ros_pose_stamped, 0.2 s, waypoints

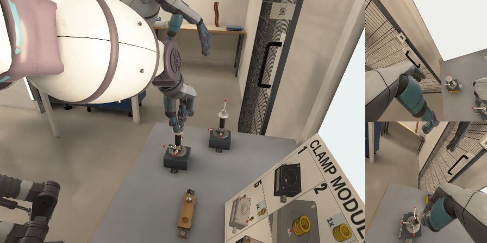R 715 -158 153, 0 0 -100, 75 66 0, 0, tips 21 44 153, 24 72 154, 9 56 79. L 774 14 334, 0 0 -100, -100 0 0, 119, tips 21 14 152, 30 -130 154, 6 -130 154. Base. Camera 582 -694 496, 22 83 -52, 97 -24 3
right_pose: {position: {x: 0.7150, y: -0.1584, z: 0.1526}, orientation: {x: -0.414, y: -0.910, z: -0.001, w: 0.000}}
right_gripper: {position: 0.0000}
right_thumb: {thumb_x: 0.0212, thumb_y: 0.0442, thumb_z: 0.1527}
right_index: {index_x: 0.0242, index_y: 0.0718, index_z: 0.1544}
right_middle: {middle_x: 0.0090, middle_y: 0.0560, middle_z: 0.0788}
left_pose: {position: {x: 0.7744, y: 0.0136, z: 0.3343}, orientation: {x: 0.707, y: -0.707, z: -0.001, w: 0.000}}
left_gripper: {position: 0.1190}
left_thumb: {thumb_x: 0.0214, thumb_y: 0.0135, thumb_z: 0.1519}
left_index: {index_x: 0.0299, index_y: -0.1296, index_z: 0.1536}
left_middle: {middle_x: 0.0058, middle_y: -0.1301, middle_z: 0.1545}
base: {forward: 0.0000, left: 0.0000, turn_left: 0.000}

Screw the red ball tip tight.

right_pose: {position: {x: 0.7144, y: -0.1574, z: 0.1526}, orientation: {x: -0.430, y: -0.903, z: -0.001, w: 0.000}}
right_thumb: {thumb_x: 0.0289, thumb_y: 0.0625, thumb_z: 0.1466}
right_index: {index_x: 0.0263, index_y: 0.0565, index_z: 0.1492}
right_middle: {middle_x: 0.0090, middle_y: 0.0561, middle_z: 0.0789}
left_pose: {position: {x: 0.7742, y: 0.0140, z: 0.3345}, orientation: {x: 0.707, y: -0.707, z: 0.000, w: 0.000}}
